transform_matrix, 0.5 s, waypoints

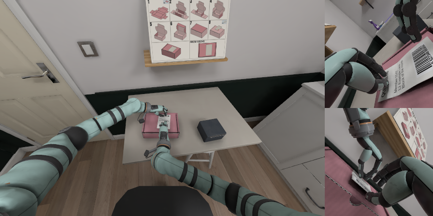R 452 -7 864, 70 -8 -71, 70 -7 71, 22, tips 13 20 104, 17 55 105, 3 56 105. L 555 -9 850, 11 -41 -90, -23 87 -43, 4, tips 13 -32 104, 18 -48 105, 3 -49 106. Base. Head 0 42. Camera 127 0 1392, 67 0 -74, 0 -100 0
right matrix: 0.108 0.702 0.704 0.452 0.994 -0.074 -0.079 -0.007 -0.003 0.708 -0.706 0.864; gripper: 0.022; thumb: 0.013 0.020 0.104; index: 0.017 0.055 0.105; middle: 0.003 0.056 0.105
left matrix: -0.966 -0.235 0.110 0.555 -0.259 0.874 -0.412 -0.009 0.001 -0.426 -0.905 0.850; gripper: 0.004; thumb: 0.013 -0.032 0.104; index: 0.018 -0.048 0.105; middle: 0.003 -0.049 0.106
base: 0.000 0.000 0.000
head: 0.000 0.735

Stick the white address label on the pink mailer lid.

right matrix: 0.047 0.742 0.669 0.417 0.999 -0.025 -0.043 -0.033 -0.015 0.670 -0.742 0.890; gripper: 0.020; thumb: 0.013 0.023 0.104
left matrix: -0.966 -0.236 0.108 0.555 -0.259 0.875 -0.408 -0.008 0.001 -0.422 -0.906 0.847; gripper: 0.025; thumb: 0.012 -0.010 0.107; index: 0.018 -0.048 0.106
head: 0.000 0.736
